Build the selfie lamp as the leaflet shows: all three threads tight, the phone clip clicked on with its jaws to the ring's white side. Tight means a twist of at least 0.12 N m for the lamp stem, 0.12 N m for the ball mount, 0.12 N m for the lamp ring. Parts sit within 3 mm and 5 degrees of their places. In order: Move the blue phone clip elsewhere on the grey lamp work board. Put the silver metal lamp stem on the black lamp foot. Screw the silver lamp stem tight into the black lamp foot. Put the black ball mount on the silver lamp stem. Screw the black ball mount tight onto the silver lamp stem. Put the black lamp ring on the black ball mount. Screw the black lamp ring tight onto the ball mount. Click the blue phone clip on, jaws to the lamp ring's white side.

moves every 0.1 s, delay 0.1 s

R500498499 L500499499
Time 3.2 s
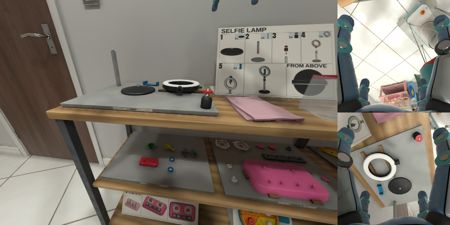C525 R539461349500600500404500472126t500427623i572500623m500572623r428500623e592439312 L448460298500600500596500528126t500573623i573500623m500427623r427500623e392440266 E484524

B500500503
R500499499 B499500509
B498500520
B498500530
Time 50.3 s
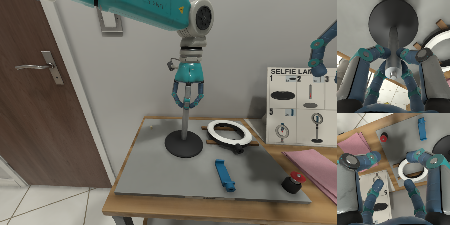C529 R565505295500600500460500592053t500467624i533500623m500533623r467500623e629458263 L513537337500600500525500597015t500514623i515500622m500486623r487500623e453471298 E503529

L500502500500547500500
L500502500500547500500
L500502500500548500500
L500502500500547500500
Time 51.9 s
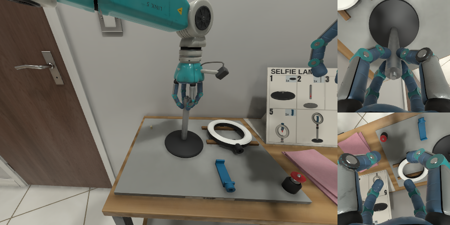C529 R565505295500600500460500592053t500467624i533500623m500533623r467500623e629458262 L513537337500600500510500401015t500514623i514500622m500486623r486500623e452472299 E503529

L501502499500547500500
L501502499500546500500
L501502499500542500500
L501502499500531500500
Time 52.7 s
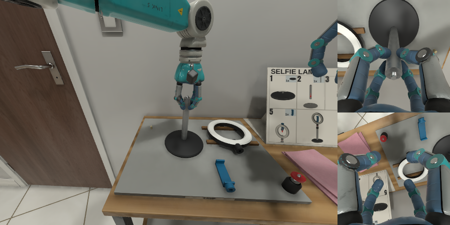C529 R565505295500600500460500592053t500467624i533500623m500533623r467500623e629458263 L513537337500600500423500436015t500515623i514500622m500486623r486500623e452473298 E503529

L500501499500494500500t500496498i495500498m500505498r505500498
L501502499500473500500t500501500i501500500m500499500r499500500
L501502499500451500500t500502500i502500500m500498500r498500500
L501501499500441500500t500503500i503500500m500497500r497500500
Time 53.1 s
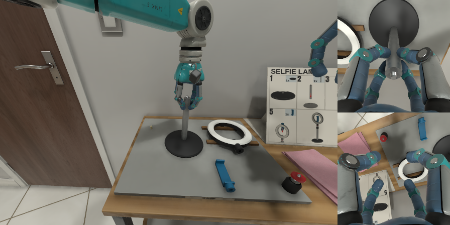C529 R565505295500600500460500592053t500467624i533500623m500533623r467500623e629458262 L513537337500600500428500430017t500515623i515500623m500485623r486500623e452473298 E503529

L500499499500438500500t500504500i504500500m500496500r497500500
L500497499500439500500t500505500i505500500m500495500r494500500
L500497499500440500500m500496500
L500498499500440500500m500497500
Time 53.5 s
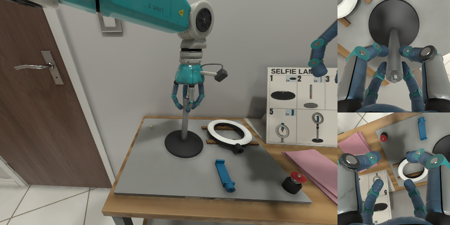C529 R565505295500600500460500592053t500467624i533500623m500533623r467500623e629458262 L513538337500600500517500402026t500520623i519500623m500481623r481500623e453473298 E503529

L500498499500440500500r499500500
L500497499501440500500
L500496499501439500500
L500497499500439500500
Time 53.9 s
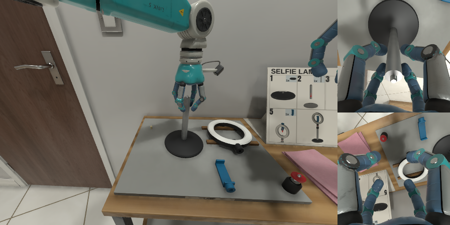C529 R565505295500600500460500592053t500467624i533500623m500533623r467500623e629458262 L513537337500600500587500451031t500522623i522500623m500478623r478500623e453472298 E503529

L500498499500439499500
L500498499500439500500
L499498499500439500500
L500498499500440500500
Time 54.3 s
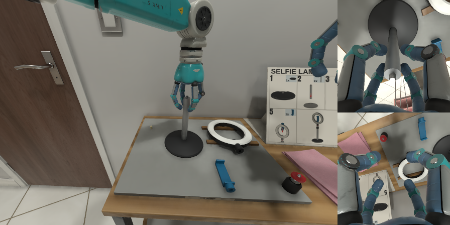C529 R565505295500600500460500592053t500467624i533500623m500533623r467500623e629458262 L513537337500600500592500538031t500522623i522500623m500478623r478500623e453471298 E503529

L499497499500440500500
L499497499500440500500
L500498499500439500500
L500498499500440500500
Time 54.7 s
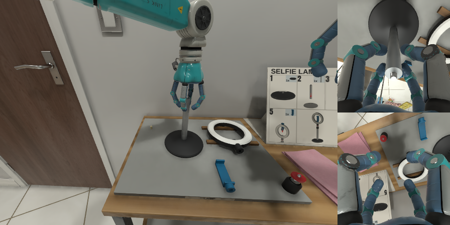C529 R565505295500600500460500592053t500467624i533500623m500533623r467500623e629458262 L513537337500600500528500596031t500522623i522500623m500478623r478500623e452470298 E503529

L500498499500439500500
L500498499500439500500
L500498499500440500500
L500497499500440500500
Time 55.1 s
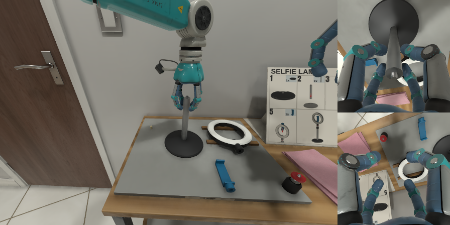C529 R565505295500600500460500592053t500467624i533500623m500533623r467500623e629458262 L513537337500600500443500582031t500522623i522500623m500478623r478500623e453469298 E503529

L500497499500440500500
L499497500500439500500
L499498499500443500500
L499498499500464500500
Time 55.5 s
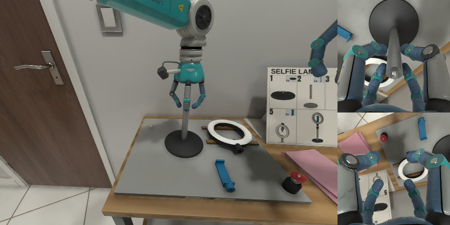C529 R565505295500600500460500592053t500467624i533500623m500533623r467500623e629458262 L513537337500600500400500507031t500522623i522500623m500478623r478500623e453468298 E503529

L500498499500486500500
hold
hold
Lt500495500i497500500m500504500r505500500
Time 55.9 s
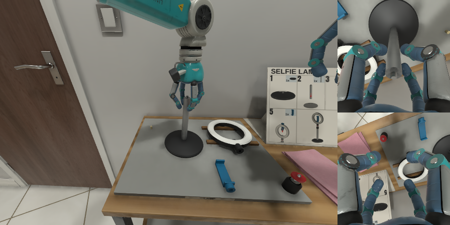C529 R565505295500600500460500592053t500467624i533500623m500533623r467500623e629458262 L512537337500600500403500475031t500522623i522500623m500478623r478500623e453468298 E503529

L500498499500502500500t500494500i496500500
L500498499500503500500t500494500i496500500m500504500r506500500
L500498499500507500500t500494499i496500500m500505500r506500499
L500498499500514500500t500494499i496500500m500505500r506500499
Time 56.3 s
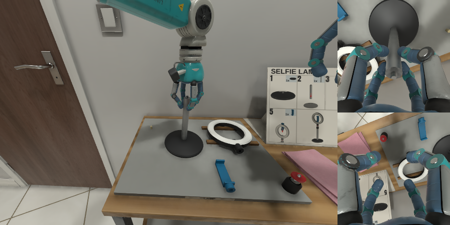C529 R565505295500600500460500592053t500467624i533500623m500533623r467500623e629458262 L512536337500600500402500478021t500516623i518500623m500482623r483500624e453468298 E503529

L500498499500527500500t500499500i496500500m500505500r501500500
L500500499500539500500i495500500m500500499
L500501499500546500500t500496499i497500499m500505498r505500498
L500502499500547500500t500491496i491500495m500510495r512500494
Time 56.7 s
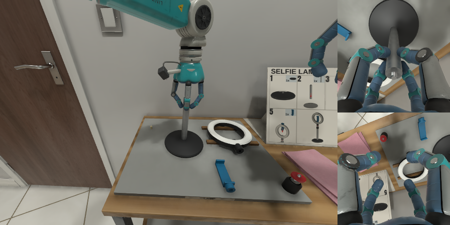C529 R565505295500600500460500592053t500467624i533500623m500533623r467500623e629458262 L512537337500600500403500523018t500515624i515500624m500484623r483500624e453468298 E503529

L500502499500547500500t500490495i489500494m500512495r515500493
L500502499500547500500t500490495i488500494m500513494r515500493
L500501499500547500500t500489494i487500493m500515493r516500492
L500501499500547500500t500488494i485500492m500516492r517500491
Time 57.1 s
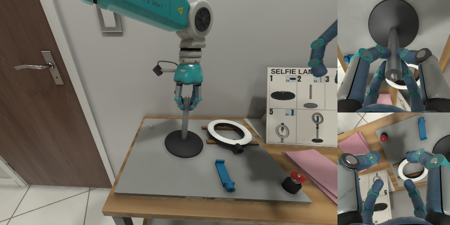C529 R565505295500600500460500592053t500467624i533500623m500533623r467500623e629458262 L512537337500600500433500574015t500514623i514500623m500485623r485500623e453470298 E503529

L500502499500548500500
L500502499500547500500i486500492
L500502498500547501500
L500502499500547501500
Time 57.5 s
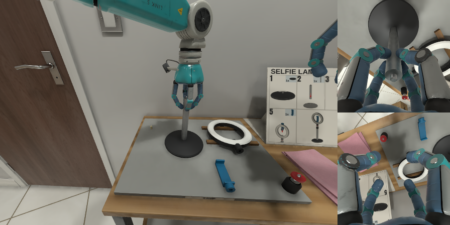C529 R565505295500600500460500592053t500467624i533500623m500533623r467500623e629458262 L512537337500600500505500600015t500514623i514500622m500485623r486500623e453470298 E503529

L500502499500547500500
L500502498500547500500
L500502499500547500500
L500502499500547500500
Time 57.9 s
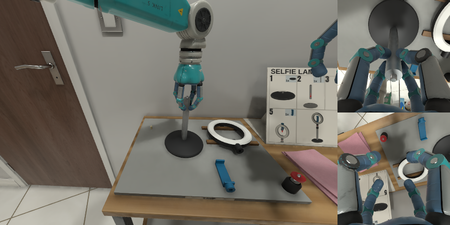C529 R565505295500600500460500592053t500467624i533500623m500533623r467500623e629458262 L513538337500600500568500573015t500514623i514500622m500485623r486500623e453471298 E503529

L499502498500547500500
L499502499500548500500
L500502499500547501500
L500503499500547501500
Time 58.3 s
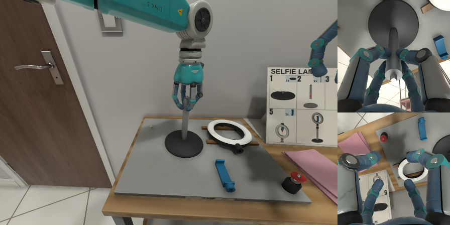C529 R565505295500600500460500592053t500467624i533500623m500533623r467500623e629458262 L513538337500600500599500512015t500514623i514500622m500485623r486500623e452471298 E503529

L499502499500547500500
L499502499500547500500
L499503499500548500500
L500502499500548500500t500488493i486501493m499515492r517501491
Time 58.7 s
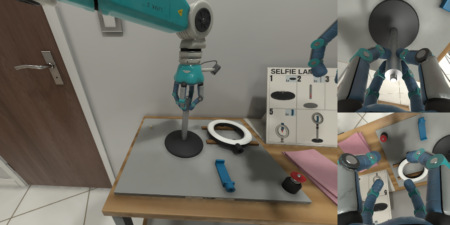C529 R565505295500600500460500592053t500467624i533500623m500533623r467500623e629458262 L513538337500600500584500446015t500514623i514500622m500485623r486500623e452472298 E503529

L500502499500547500500i486501493m499515492r517501491
L500502499500547501500i486501492m499515492r517501491
L499502499500547501500i486501493m499515493r517501491
L500502499500547500500i486501493m499515493r517501491
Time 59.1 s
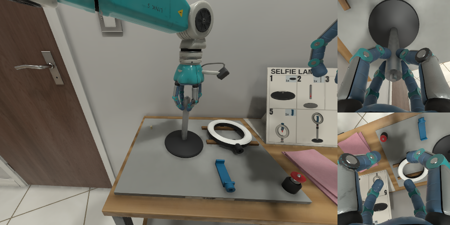C529 R565505295500600500460500592053t500467624i533500623m500533623r467500623e629458262 L513538337500600500529500404015t500514623i514500622m500485623r486500623e452472298 E503529

L500502499500547500500i486501493m499515493r517501491
L500502499500547500500i486501493m498515492r517501491
L500502499500547500500i486501493m498515492r517501491
L500502499500544500500i486501493m498515492r517501491
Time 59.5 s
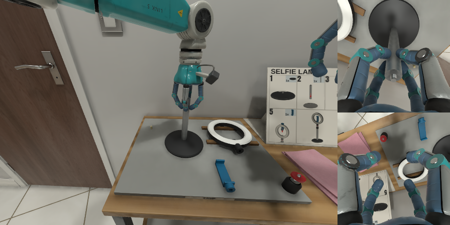C529 R565505295500600500460500592053t500467624i533500623m500533623r467500623e629458262 L513538337500600500461501408015t500514623i514500622m500485623r486500623e452473298 E503529

L500502499500541500500i486501493m498515493r517501491
L500502499500527500500i486501493m498515493r517501491
Li486501493m498515493r517501491
L500502499499502501500i486501493m498515493r517501491
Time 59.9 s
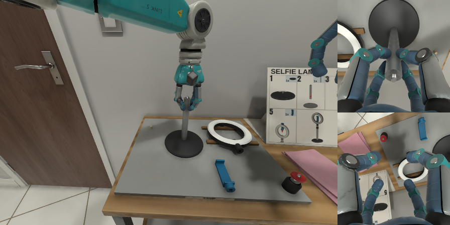C529 R565505295500600500460500592053t500467624i533500623m500533623r467500623e629458262 L513538337500600501423501436015t500514623i514500622m500485623r486500623e452473299 E503529

Li486501493m498515493r517501491
L500502499500500500500i486501493m498515493r517501491
Li486501493m498515493r517501491
Li486501493m498515493r517501491
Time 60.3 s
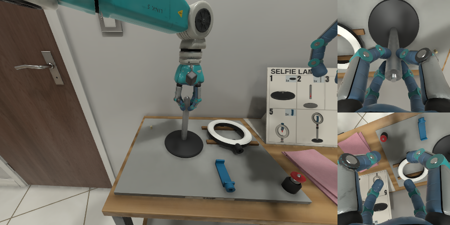C529 R565505295500600500460500592053t500467624i533500623m500533623r467500623e629458262 L512538337500600500422500437015t500514623i514500622m500485623r486500623e452473298 E503529

L500499500500500500500t500490495i488501494m498513494r515501493
L500500500500499500500t500496498i495501498m499506498r506501497
L500502500500495500500t500501500i501500500m500499500r499500500
L501502499500478500500t500502500i502500500m500498500r498500500
L501501499500458500500t500503500i503500500m500497500r497500500
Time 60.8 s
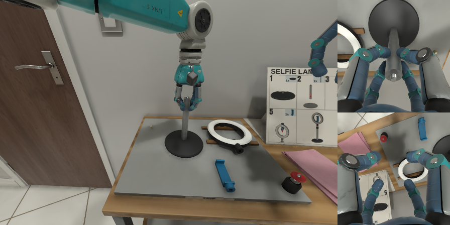C529 R565505295500600500460500592053t500467624i533500623m500533623r467500623e629458263 L513538337500600500426500433018t500515623i516500623m500484623r484500623e452473298 E503529

L501499499500446500500t500503500i503500500m500496500r497500500
L500498499500444500500t500506500i505500500m500495500r495500500
L499497499500444500500
L499497499500443500500t500503500m500497500
